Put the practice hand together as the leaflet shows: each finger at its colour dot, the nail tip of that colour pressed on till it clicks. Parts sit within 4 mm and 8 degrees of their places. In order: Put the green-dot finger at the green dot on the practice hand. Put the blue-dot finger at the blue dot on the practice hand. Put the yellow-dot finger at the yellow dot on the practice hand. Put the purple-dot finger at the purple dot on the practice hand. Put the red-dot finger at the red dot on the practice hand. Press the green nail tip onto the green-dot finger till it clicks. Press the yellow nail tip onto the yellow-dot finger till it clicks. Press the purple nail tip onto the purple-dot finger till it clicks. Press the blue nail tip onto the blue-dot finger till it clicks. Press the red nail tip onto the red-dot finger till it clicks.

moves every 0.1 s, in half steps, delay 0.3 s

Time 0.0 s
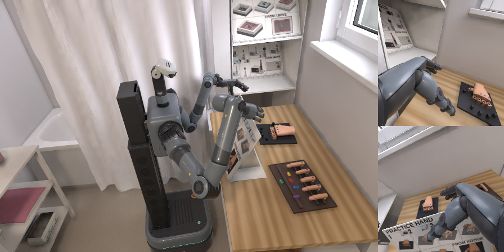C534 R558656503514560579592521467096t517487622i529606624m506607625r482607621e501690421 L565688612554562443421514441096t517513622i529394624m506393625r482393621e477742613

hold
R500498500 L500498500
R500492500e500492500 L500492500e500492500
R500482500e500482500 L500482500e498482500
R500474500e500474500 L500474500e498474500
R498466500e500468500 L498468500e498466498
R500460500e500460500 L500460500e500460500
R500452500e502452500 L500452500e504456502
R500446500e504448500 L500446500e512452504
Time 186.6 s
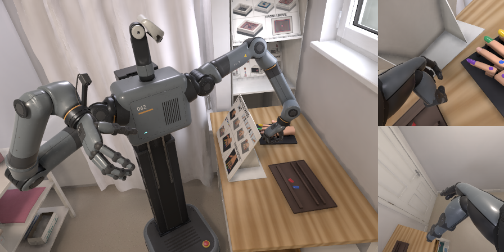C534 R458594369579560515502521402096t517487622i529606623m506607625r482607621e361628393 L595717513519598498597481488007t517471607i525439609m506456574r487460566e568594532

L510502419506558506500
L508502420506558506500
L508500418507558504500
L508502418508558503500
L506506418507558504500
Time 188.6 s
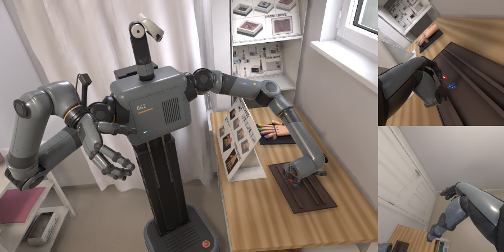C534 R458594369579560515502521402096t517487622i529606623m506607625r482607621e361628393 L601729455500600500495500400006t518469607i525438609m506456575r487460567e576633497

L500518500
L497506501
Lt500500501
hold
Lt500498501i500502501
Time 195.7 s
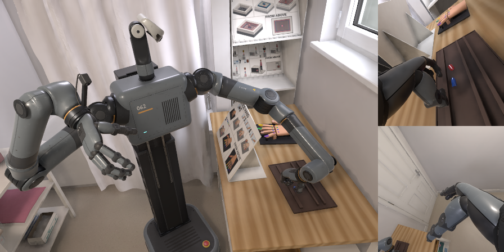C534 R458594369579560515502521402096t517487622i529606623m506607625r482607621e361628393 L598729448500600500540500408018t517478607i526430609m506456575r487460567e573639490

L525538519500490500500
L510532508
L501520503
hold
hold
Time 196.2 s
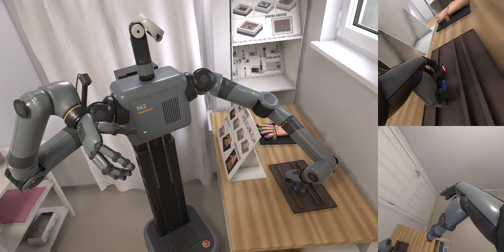C534 R458594369579560515502521402096t517487622i529606623m506607625r482607621e361628393 L603735451500600500546500411018t517478607i526430609m506456575r487460567e572642488

hold
Li500499501
hold
L500504500500502500500t500500501
L497500501500514500500
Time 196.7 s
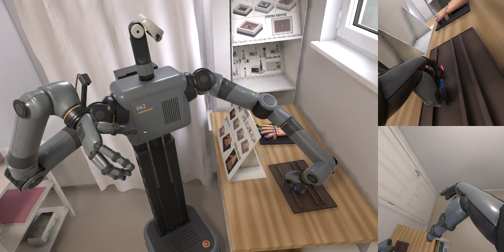C534 R458594369579560515502521402096t517487622i529606623m506607625r482607621e361628393 L603736451500600500546500411018t517478607i526430608m506456575r487460567e571643487

L496498501500526500500
L497498501500520500500i500499501
L498500499
hold
hold
hold
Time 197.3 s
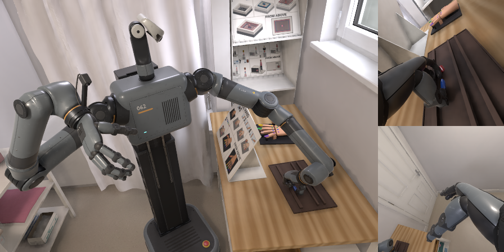C534 R458594369579560515502521402096t517487622i529606623m506607625r482607621e361628393 L602736452500600500535500406018t517478608i526430609m506456575r487460567e572641489

Lt500497499i500503500
Lt500495500i500505500
hold
Lt500497500i500505500
Li500505500
Lt500503500i500501500
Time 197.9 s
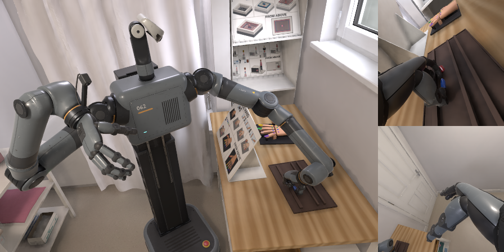C534 R458594369579560515502521402096t517487622i529606623m506607625r482607621e361628393 L602736452500600500534500406013t517474608i526433609m506456575r487460567e572641489

Lt500501499i500502498m500500499r500500499
Lt501498499i500503498m500500497r500500497
L500500500
L500498500t501497499i500503499m500500497r500500497
Lt500498499m500500497r500500497
Lt500499500i500502500m500500497r500500497
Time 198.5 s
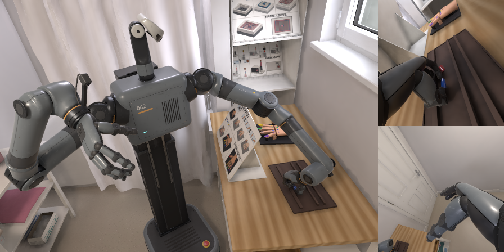C534 R458594369579560515502521402096t517487622i529606623m506607625r482607621e361628393 L602736451500600500534500406011t517474607i525437608m506456574r487460565e572641489

Lm500500497r500499498
Lt500499500i500501500m500500499
Li500502500
Lt500498500
L502500494500496500500
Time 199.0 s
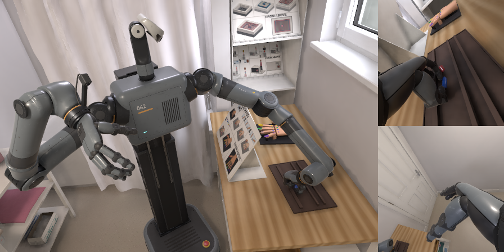C534 R458594369579560515502521402096t517487622i529606623m506607625r482607621e361628393 L602736451500600500534500406008t518472607i525439608m506456569r487459561e572641489

L503500491500492500500i500501501m500500506r500501506
L503500486500490500500t500496501i500504501
L503500486500492500500t500496501m500500505
L504500489500492500500t500495500i500505500
L504500489500492500500t500496500i500505500
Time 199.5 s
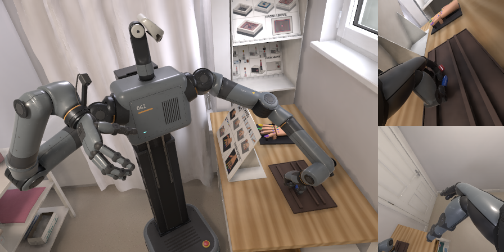C534 R458594369579560515502521402096t517487622i529606623m506607625r482607621e361628393 L602736450500600500537500407005t518470607i525441608m506456570r487459562e571642487

L503500492500494500500t500496500i500505500
Lt500496500
Lt500496500
Lt500496500
L499498502t500501500i501495500
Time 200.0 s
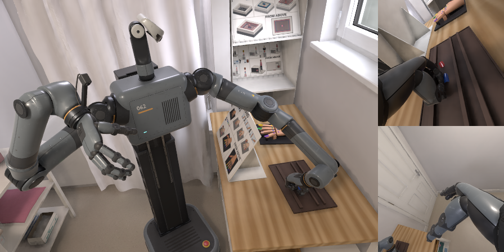C534 R458594369579560515502521402096t517487622i529606623m506607625r482607621e361628393 L603736447500600500544500410000t518464608i524448609m506456575r487460566e570643483

L501490503500502500500t500507500i501490500
L501482503500504500500t499513501i501485500
L503486505500506500500t499515501i501485500
L504494508500506500500
L504500508500508500500t500505500
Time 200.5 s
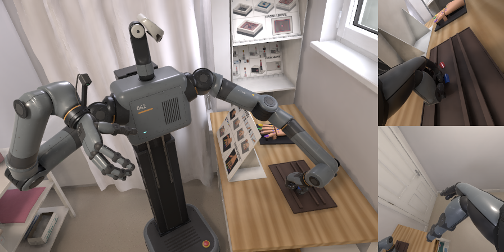C534 R458594369579560515502521402096t517487622i529606623m506607625r482607621e361628393 L603735447500600500543500410000t518465608i525442609m506456575r487460566e570643483

L504500508500508500500t501501499
L503500509500508500500
L503500509500508500500
L504500508500508500500
L504500508500508500500
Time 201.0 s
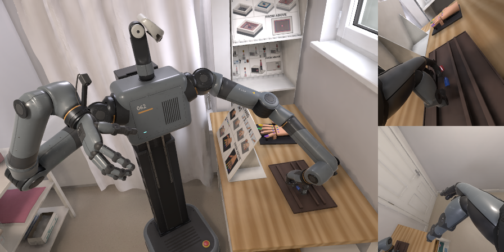C534 R458594369579560515502521402096t517487622i529606623m506607625r482607621e361628393 L604733449500600500537500407018t517477609i526430609m506456575r487460566e572641486

L504504508500508500500
L503510505500506500500
L501514503
L499516502
L499510502
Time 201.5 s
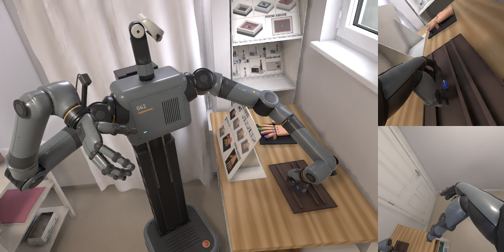C534 R458594369579560515502521402096t517487622i529606623m506607625r482607621e361628393 L605734452500600500530500404018t518477608i526430609m506456575r487460566e572640488

L500504500
hold
Lt500501500
hold
hold
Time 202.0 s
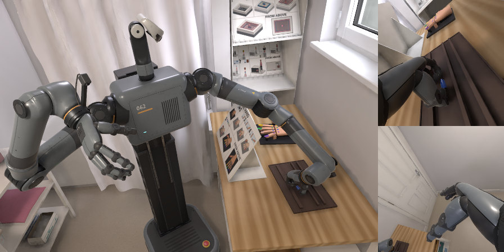C534 R458594369579559515502521402096t517487622i529606623m506607625r482607621e361628393 L605736452501600500529500404018t518477608i526430609m506456575r487460566e572641487

Lt499500500
L500500500499498502500
L502498501499494502500
hold
L500500500500498500500t501500500
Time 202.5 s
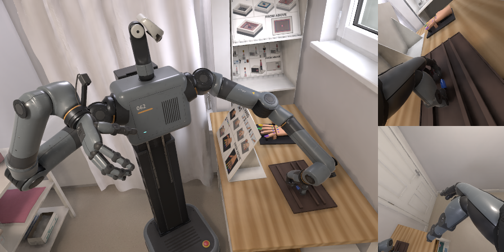C534 R458594369579560515502521402096t517487622i529606623m506607625r482607621e361628393 L605736452500600500529500404018t517478608i526430609m506456575r487460566e572641487

hold
hold
Lt500497500i500503500
Lt500495500i500505500
hold
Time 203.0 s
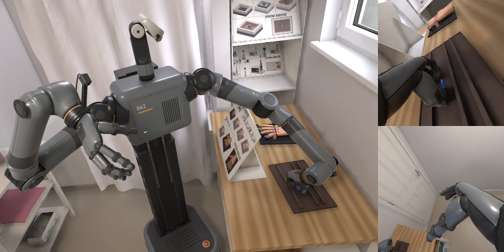C534 R458594369579560515502521402096t517487622i529606623m506607625r482607621e361628393 L605736452500600500532500405018t517478608i526430609m506456575r487460566e571642487

Li500505500
Li500505500
Lt500502499i500501499
Lt500500499i500502498m500500498r500500499
Lt500498499i500502498m500500497r500500497
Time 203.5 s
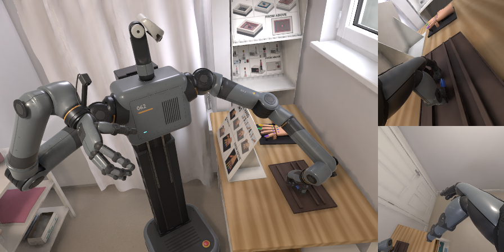C534 R458594369579560515502521402096t517487622i529606623m506607625r482607621e361628393 L606736452500600500532500405011t517473608i526435609m506456575r487460566e571642487

Lt501496499i500503499
Lm500500497r500500497
Lm500500497r500500497
Lt500497499i500504499m500500497
Lm500500497r500500497
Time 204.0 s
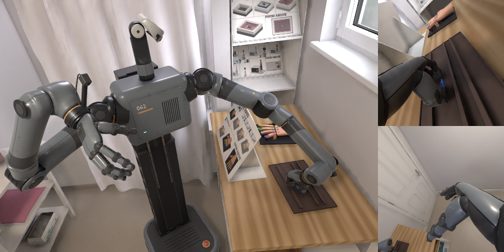C534 R458594369579560515502521402096t517487622i529606623m506607625r482607621e361628393 L606736452500600500532500405010t517473607i526436608m506456572r487460564e572641487

L500500500m500500497r500499498
hold
hold
hold
hold
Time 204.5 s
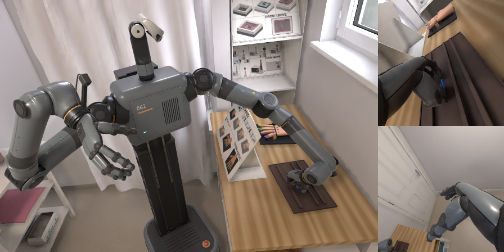C534 R458594369579560515502521402096t517487622i529606623m506607625r482607621e361628393 L606736452500600500532500405010t517473607i525436608m506456567r487459560e572641487

L500490500
L499474502
L499448510498494499500
L496428524499486497500
L489430551497474497500
L484446579495464496500
L480470597496460494500
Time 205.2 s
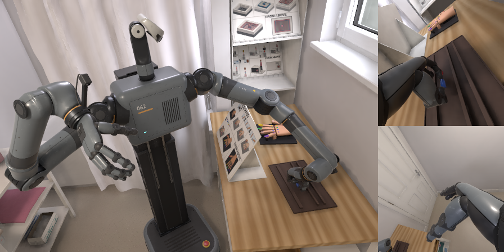C534 R458594369579560515502521402096t517487622i529606623m506607625r482607621e361628393 L605730452500600499533499406010t517473607i525436609m506456567r487459559e574638491

L478490604496458494500
L479500607496456494500
L479500607496454492500
L477498606496456492500
L476498608496456494500
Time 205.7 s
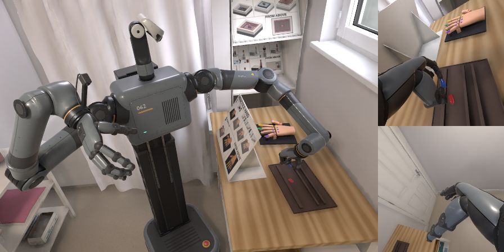C534 R458594369579559515502521402096t517487622i529606623m506607625r482607621e361628393 L601718473507600497561493421010t517473607i525436609m506456567r487459559e576623516

L478500609496456494500
L479500607496456492500
L477500606496458492500
L477500606496458492500
L480500605496456492500
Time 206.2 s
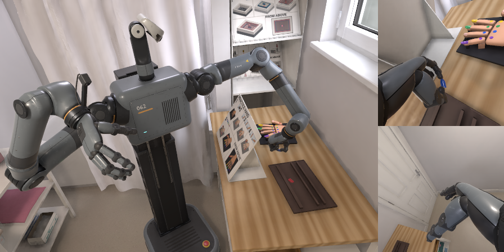C534 R458594369579559515502521402096t517487622i529606623m506607625r482607621e361628393 L595718502515599498587485453010t517473607i525436609m506456567r487459559e570604531

L480500605494456492500
L479500607494458492500
L480504603497460491500
L482514585499466491500
L486522561500474494500
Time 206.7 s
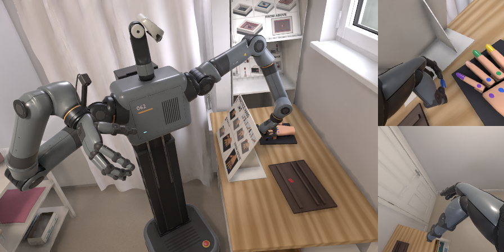C534 R458594369579560515502521402096t517487622i529606623m506607625r482607621e361628393 L589719531523597502597478492010t517473607i525436609m506456567r487459559e566589531

L494516532501486498500
L499504510
hold
hold
hold
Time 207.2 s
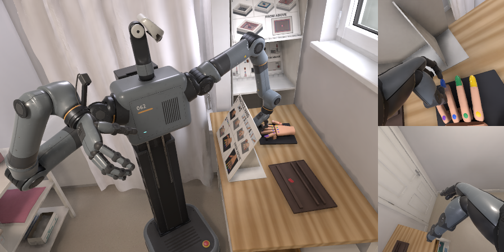C534 R458594369579560515502521402096t517487622i529606623m506607625r482607621e361628393 L586722551527596507594472519010t517473607i525436609m506456567r487459559e565589533

hold
hold
hold
L502502501498502499500
L502504501496504499500
L504504501496506499500
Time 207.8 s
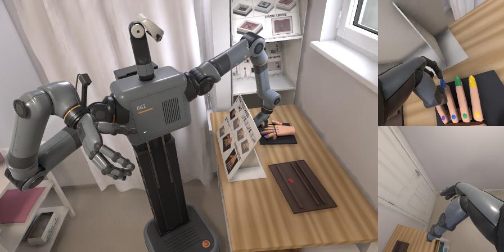C534 R458594369579560515502521402096t517487622i529606623m506607625r482607621e361628393 L585722551527596508594472519010t517473607i525436609m506456567r487459559e565589533

L504504501496508501500
L504504501497506501500
L503504503498506499500
L502506501
L498508499
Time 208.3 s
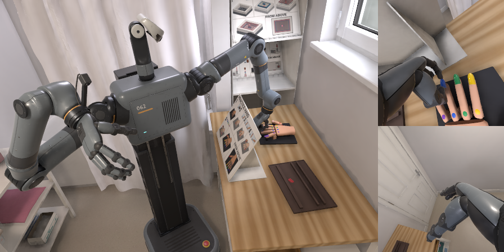C534 R458594369579560515502521402096t517487622i529606623m506607625r482607621e361628393 L586723551527596503595472516010t517473607i525436609m506456567r487459559e566590534

L499510497t502498499
L499510497
hold
L502502501
hold
